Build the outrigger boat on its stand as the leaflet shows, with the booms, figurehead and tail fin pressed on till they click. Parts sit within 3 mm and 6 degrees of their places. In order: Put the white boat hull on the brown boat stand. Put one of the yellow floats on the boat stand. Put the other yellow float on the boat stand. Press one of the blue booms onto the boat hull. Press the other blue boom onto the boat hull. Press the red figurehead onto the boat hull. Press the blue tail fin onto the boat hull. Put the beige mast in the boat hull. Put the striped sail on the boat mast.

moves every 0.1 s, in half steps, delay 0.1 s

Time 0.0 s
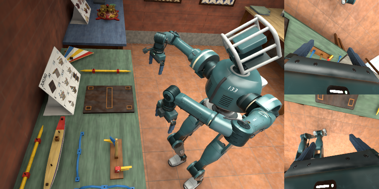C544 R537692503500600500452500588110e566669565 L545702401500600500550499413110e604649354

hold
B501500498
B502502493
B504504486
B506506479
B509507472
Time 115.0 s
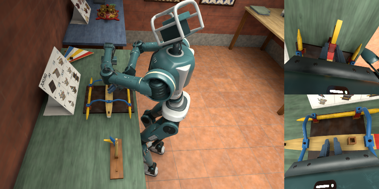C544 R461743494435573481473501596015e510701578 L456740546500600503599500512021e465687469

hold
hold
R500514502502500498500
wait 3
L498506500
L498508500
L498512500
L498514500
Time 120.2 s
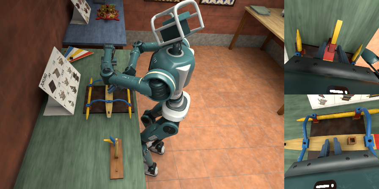C544 R461743494434573481473501596015e510701578 L456740546500600503599500512036e465687469

L485434479498502500500
L472436457498506500500
L457452434498508498500
L451470416498508498500
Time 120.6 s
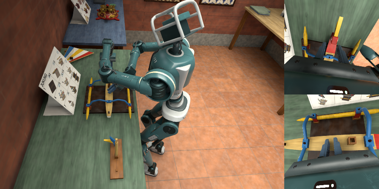C544 R461743494434573481473501596015e510701578 L452728540499600502600500510036e461680462

L452482408498506498500
L459486404498508498500
L470490398498512498500
L480496396498516500503
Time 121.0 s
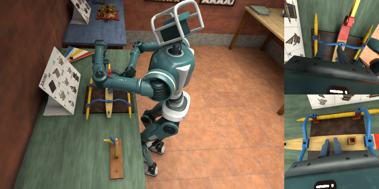C544 R461743494434573481473501596015e510701578 L443724521500600501600500504036e457679443

L486498395498520500500
L490500396498522498496
L494500395500522498500
L496500395500522498500
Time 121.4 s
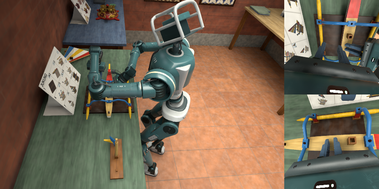C544 R461743494434573481473501596015e510701578 L441723499500600500599500489036e457680422

L498498394498522500500
L500498396498522500500
L502500395500522498500
L504500395500522498503
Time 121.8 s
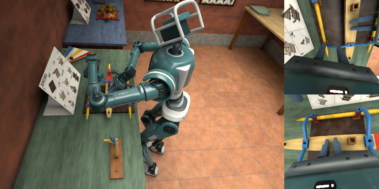C544 R461743494434573481473501596015e510701578 L441723476500600500596500473036e464679402

L507500398498526498500
L510500404498530500500
L515502409500532500495
L518504412500536498500
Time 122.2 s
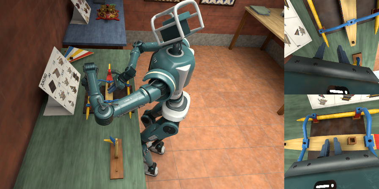C544 R461743494434573481473501596015e510701578 L443723455500600500589500455039e475678384

L523504415500538498500
L527504418500538500500
L532506421498538500500
L537508423498538498500
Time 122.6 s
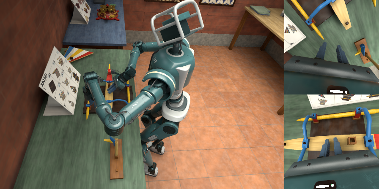C544 R461743494434573481473501596015e510701578 L448723437500600500573500432034e489675371

L539506424500536498500
L541508426500536500500
L544508429500538500500
L549510432500538498503e588482471
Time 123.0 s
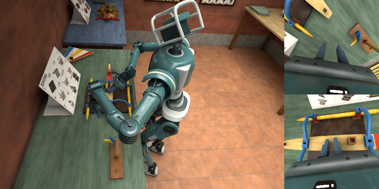C544 R461743494434573481473501596015e510701578 L459725420500600500550500413034e507671362

L554512435500536498500
L560516438500536500496
L570520444498532500500e606472487
L578530453498526500500
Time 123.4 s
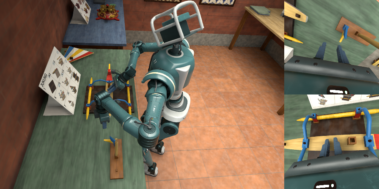C544 R461743494435573481473501596015e510702578 L470728408500600500529500404033e528666358

L571550466500522498500
L555568478500518498500
L528566490500512500500e517494502
L511552496500504500500
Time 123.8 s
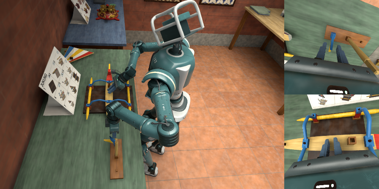C544 R461743494434573481473501596015e510702578 L483739401500600499514499401033e540662358

L502528500
hold
hold
L498500500
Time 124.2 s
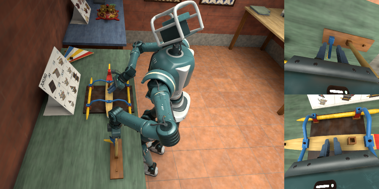C544 R461743494435573481473501596015e510702578 L484744401500600499513499401033e539662358

hold
hold
hold
L496502499
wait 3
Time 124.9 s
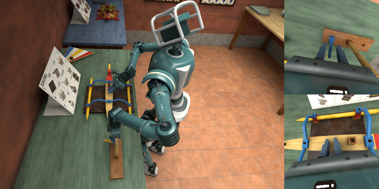C544 R461743494435573481473501596015e510702578 L483744401500600499513499401033e539662358

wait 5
L496512501501500496503
L494524501500500492494
L494538499500500490500
L496544501500500490494
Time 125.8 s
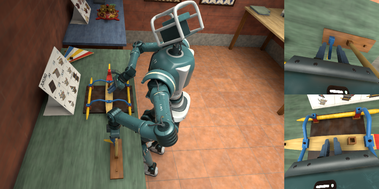C544 R461743494434573481473501596015e510702578 L483747401503600500513499401027e533663358

L500538500
L500526500
L500514500
L500506500
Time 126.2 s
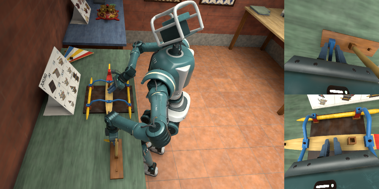C544 R461743494434573481473501596015e510702578 L483754401507600500513499401024e529664358

hold
hold
L498500500502500500476
hold
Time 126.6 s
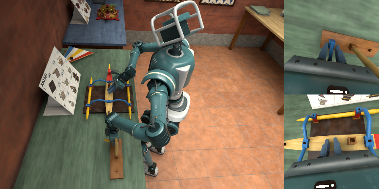C544 R461743494434573481473501596015e510702578 L483754401507600500513499401019e529664358

hold
hold
hold
hold
L498478500
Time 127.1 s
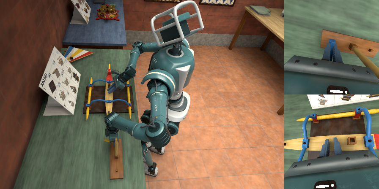C544 R461743494434573481473501596015e510702578 L483754401507600500513500401009e529664358

L497452505498500500500
L488430519497494505500e518504498
L481424535497488507500
L478438542499478506500
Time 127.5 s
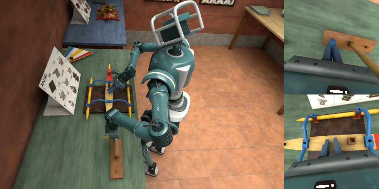C544 R461743494435573481473501596015e510701578 L481743404504600499516499401009e532664358

L484460540498468502500
L486474538500464500500
L485478536500464502500
L487482534500464502500
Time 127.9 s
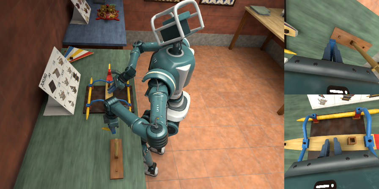C544 R461743494434573481473501596015e510701578 L478735412503600499537498407009e526666358

L489484533500464502500
L488486531500464502500
L488488531498464502500
L488492531498464500500
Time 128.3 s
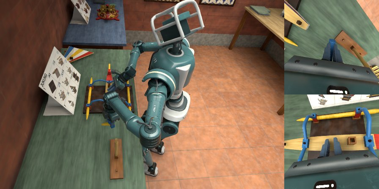C544 R461743494434573481473501596015e510701578 L475731419501600500561499420009e519668359

L488494531500464500500
L489496533500464502500
L489498535500464502500
L489500533500464500500
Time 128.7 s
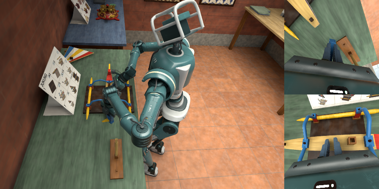C544 R461743494434573481473501596015e510701578 L473730427500600499581500442009e510670361

L488500531500464500500
L489498533500464500500
L489498533500464500500
L489500533500464500500
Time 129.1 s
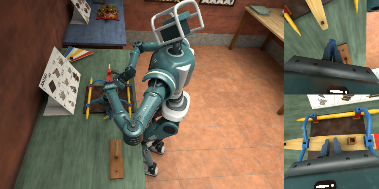C544 R461743494434573481473501596015e510701578 L470729434500600499594499465009e501673364

L491500533500464500500
L491500535500464500500
L491500535500462502500
L492502537500464502500
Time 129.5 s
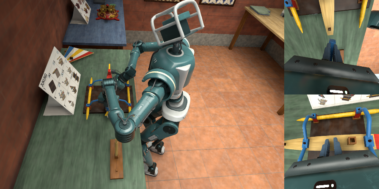C544 R461743494434573481473501596015e510701578 L469729440500600499599499487009e492675369

L493506534502466500500
L494518528502472500500
L496530519500482500500
L498524511500492500500
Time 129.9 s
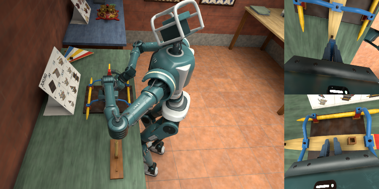C544 R461743494434573481473501596015e510701578 L467732446500600500599500510009e486678373

hold
hold
hold
hold
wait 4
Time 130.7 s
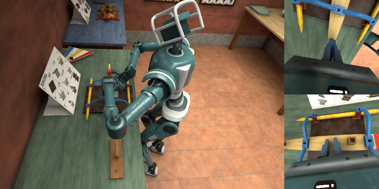C544 R461743494434573481473501596015e510701578 L467734447500600500599500512009e486678374

hold
hold
L498504500
L497506503
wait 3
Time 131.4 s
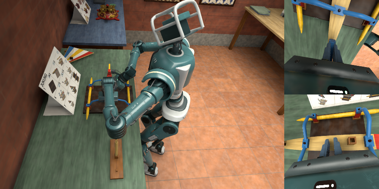C544 R461743494434573481473501596015e510701578 L467735447500600500599500512009e486678374

hold
hold
L500502500
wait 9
L498502500
L498506500
L498508500
L498510500
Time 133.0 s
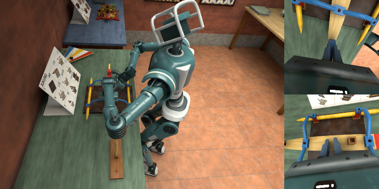C544 R461743494434573481473501596015e510701578 L467736447500600500599500512009e486679374

L498508500
hold
L500502500
hold
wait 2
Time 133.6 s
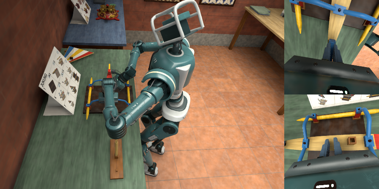C544 R461743494434573481473501596015e510701578 L467737447500600500599500512009e486679374

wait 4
L498504500
L498506500
L498508500
L498508500
L500508500
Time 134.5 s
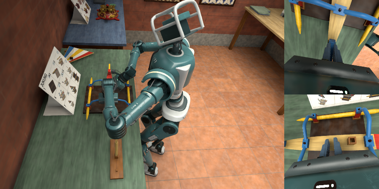C544 R461743494434573481473501596015e510701578 L467738448500600500599500512009e486679374

L500508500
L498508500
L498510500
L498512500
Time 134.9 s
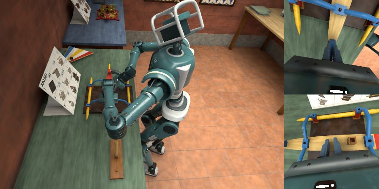C544 R461743494434573481473501596015e510701578 L467739448500600500599500512009e486680374

L498514500
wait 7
L500510500
L500504500
L500500500
L500494500
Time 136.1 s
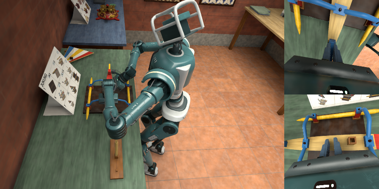C544 R461743494434573481473501596015e510701578 L467739448500600500599500512009e486680374

hold
hold
hold
L498500500
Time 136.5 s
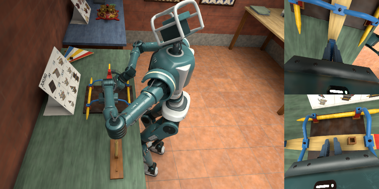C544 R461743494435573481473501596015e510701578 L467738448500600500599500512009e486679374

hold
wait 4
L498494500
L498488500
L498484500
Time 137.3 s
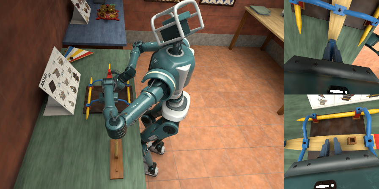C544 R461743494435573481473501596015e510701578 L467736448500600500599500512009e486679374

L498486500
L498490500
hold
hold
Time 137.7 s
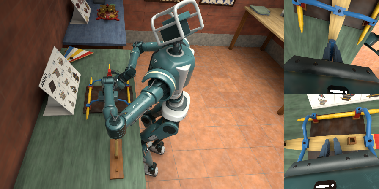C544 R461743494434573481473501596015e510701578 L467734448500600500599500512009e486679374

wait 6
R498514500 L500506500
L500510500
R498516500 L500512500
L498512500
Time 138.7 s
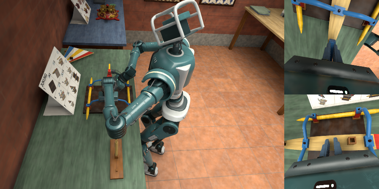C544 R461743494435573481473501596015e510701578 L467735448500600500599500512009e486679374

R498518500 L498514500
L498516500
L498516500
L498516500
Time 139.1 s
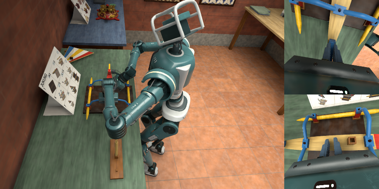C544 R461743494434573481473501596015e510701578 L467738448500600500599500512009e486680374

L498514500
L498518500
hold
hold
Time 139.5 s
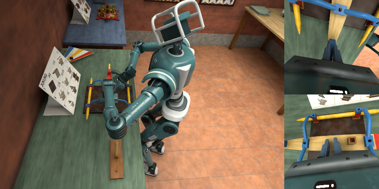C544 R461743494434573481473500596015e510701578 L467739447500600500599500512009e486680374

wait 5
L498512500
L498506500
L498500500
L498496500
L498494500
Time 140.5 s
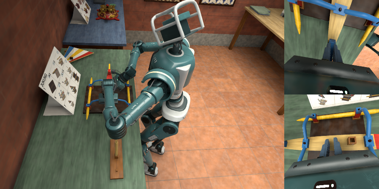C544 R461743494434573481473501596015e510701578 L467739448500600500599500512009e486680374

hold
hold
hold
L498502500
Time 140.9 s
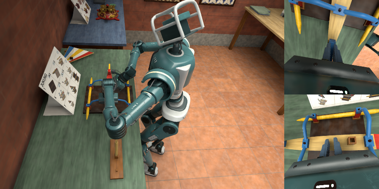C544 R461743494434573481473501596015e510701578 L467738448500600500599500512009e486680374

hold
hold
L498504500
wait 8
L498498500
L498494500
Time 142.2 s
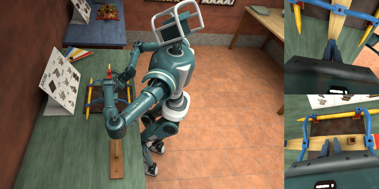C544 R461743494434573481473501596015e510701578 L467738448500600500599500512009e486680374

hold
hold
hold
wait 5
L498492500
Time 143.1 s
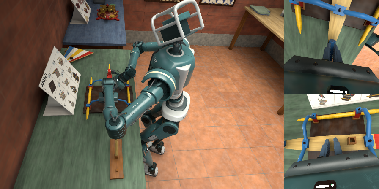C544 R461743494434573481473501596015e510701578 L467737448500600500599500512009e486680374

L498484500
L498478500
L498476498
L498474498
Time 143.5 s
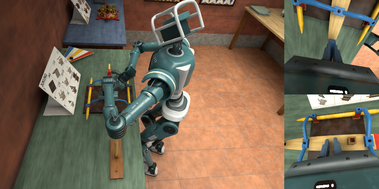C544 R461743494434573481473501596015e510701578 L467732448500600500599500512009e486679374

L498476500e498486498
hold
L498496498
hold
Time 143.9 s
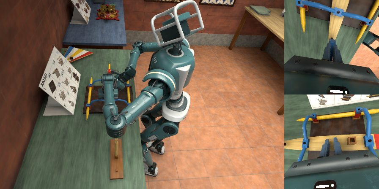C544 R461743494434573481473501596015e510702578 L467729448500600500599500512009e485677374

hold
L498502500
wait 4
L498508500
L498516500
L498520500
